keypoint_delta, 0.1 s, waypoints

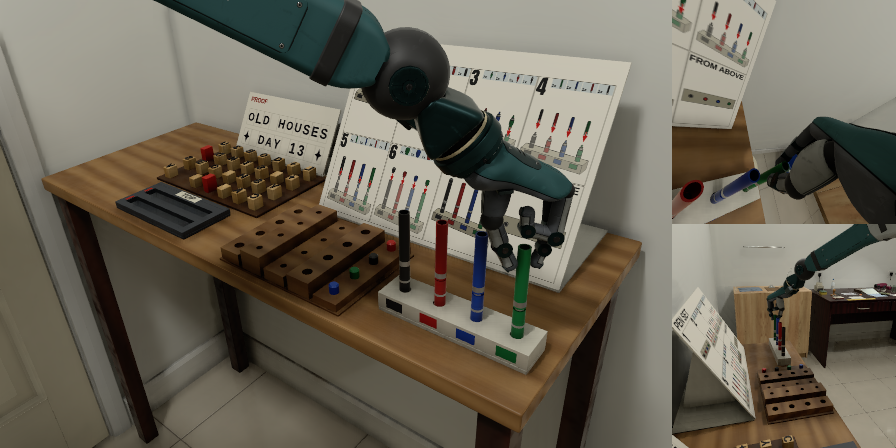R 174 327 496, 6 100 -2, 100 -6 2, 5, tips 15 32 124, 16 59 126, 6 45 63. Camera 1257, -3 48 87, 100 7 0

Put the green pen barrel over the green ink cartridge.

R500499500490502499512500500t500494500i499510499m500499506
